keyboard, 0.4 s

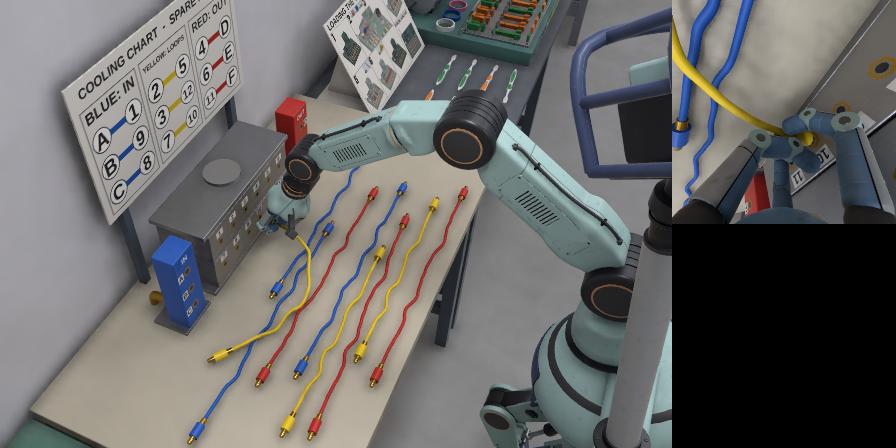R -143 1112 1058, -33 93 15, -85 -36 39, 16, tips 0 28 102, 10 1 129, -10 1 128. Base. Camera 2014, -1 72 69, 100 1 0

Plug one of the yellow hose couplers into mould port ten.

> a5 r1 w4 x3
